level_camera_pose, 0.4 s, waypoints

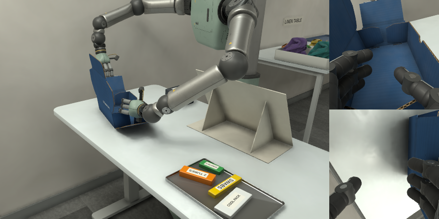R -314 496 1598, 19 91 -36, 42 -41 -81, 62, tips 0 -41 145, 23 40 146, 0 39 147, -23 39 146. L -149 520 1285, -47 21 86, 88 24 42, 29, tips 0 23 144, 23 -24 146, 0 -24 147, -23 -34 147. Base. Camera 1361, 1 38 92, 100 -2 0
R421624650519591464542459419062t500500500i500500500m500500500r500500500 L463630571453521586588524542029t500500500i500500500m500500500r500500500 B500500500

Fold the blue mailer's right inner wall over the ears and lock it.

R424622643519592465542460419063m500499500r500500501 L463631571453521586588523542031t500503500r500501500 B499500500
